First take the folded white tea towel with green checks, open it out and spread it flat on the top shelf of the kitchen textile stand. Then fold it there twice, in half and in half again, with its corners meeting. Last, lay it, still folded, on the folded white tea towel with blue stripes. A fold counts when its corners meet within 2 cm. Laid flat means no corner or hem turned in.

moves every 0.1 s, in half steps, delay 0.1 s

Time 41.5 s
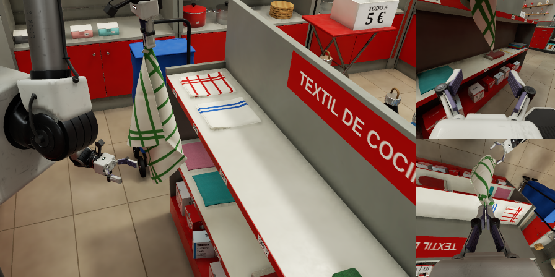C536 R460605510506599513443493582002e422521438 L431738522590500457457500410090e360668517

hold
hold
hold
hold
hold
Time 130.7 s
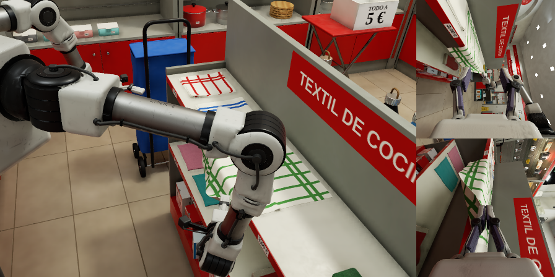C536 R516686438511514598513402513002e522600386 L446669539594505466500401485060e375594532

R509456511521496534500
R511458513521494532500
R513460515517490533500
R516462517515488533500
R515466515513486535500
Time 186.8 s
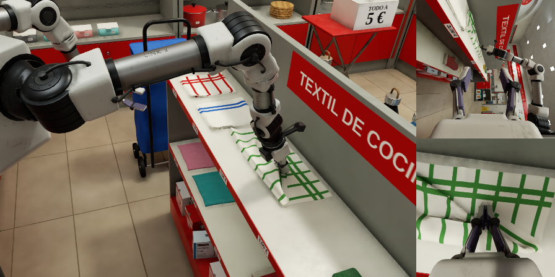C536 R563692479538590521549500413001e517574438 L446669539594505466500401485060e375594532

hold
R511490487502512498500
R528478475504522496500
R539468464503532492500
R538466458503536492500
R534462457501538492500
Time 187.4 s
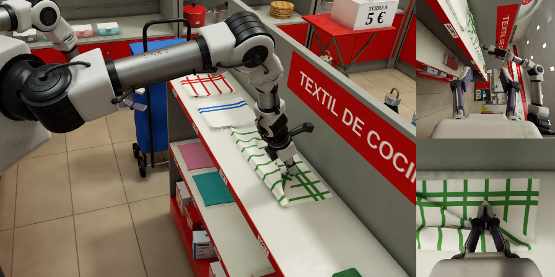C536 R570687474544588515532500405001e518572433 L446669539594505466500401485060e376594532

R532460455501540492500
R524454454501540490500
R516448452501540488500
R506442451499540488500
R500440454499538488500
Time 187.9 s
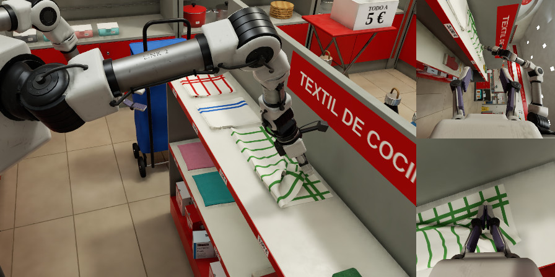C536 R575678464553585502503501400001e519568426 L446669539594505466500401485060e375594532

R497458468499524492500
hold
hold
R498498500498502500500
hold
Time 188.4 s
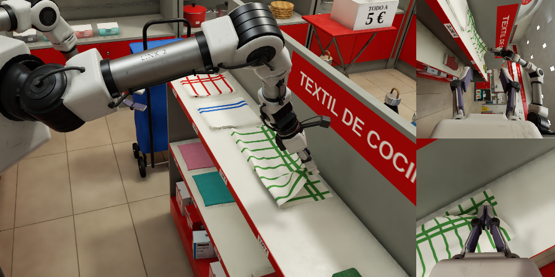C536 R576672459556583494489501401001e519564420 L446669539594505466500401485060e375594532

hold
hold
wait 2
R498496498
hold
R498496498
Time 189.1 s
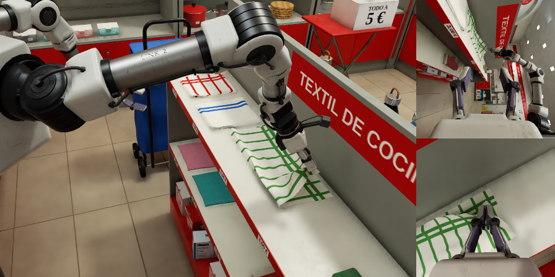C536 R576671459556583494489500401001e519564420 L446669539594505466500401485060e375594532

hold
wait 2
R516518495500508496500
R533540491499516494500
R541554490499520494500
R535550493500518496500
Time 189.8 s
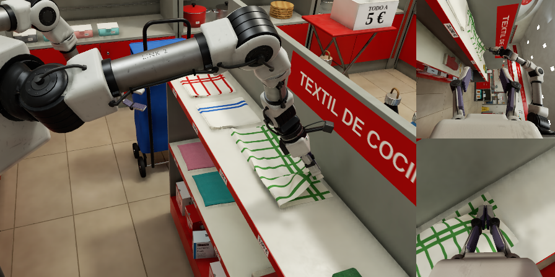C536 R580677458557581490482500402001e519567425 L445669539594505466500401485060e375594532

R528546495500514496500
R520542496500512496500
R516542499500510496500
R516538499500510498500
R510526499
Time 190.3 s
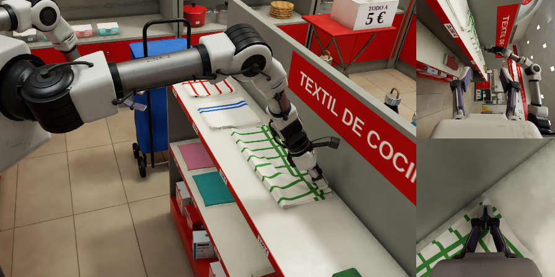C536 R587688457557580482471500404001e518580438 L446669539594505466500401485060e375594532

hold
hold
hold
hold
hold
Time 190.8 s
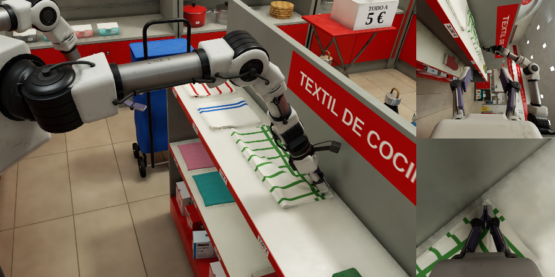C536 R589691457557580482469500405001e517584440 L446669539594505466500401485060e375594532

R502498500
R508500499500500498515
R506500499500500498509
R500498498500500500500
R496496498
